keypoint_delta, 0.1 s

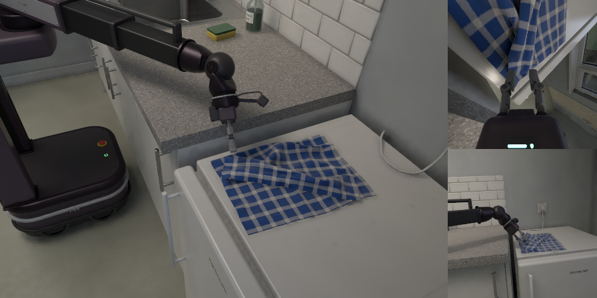R 36 569 648, 18 79 -59, 0 -60 -80, 22. Camera 1473, 2 66 75, 100 -3 0

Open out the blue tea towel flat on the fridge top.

R472501472545498527541506522
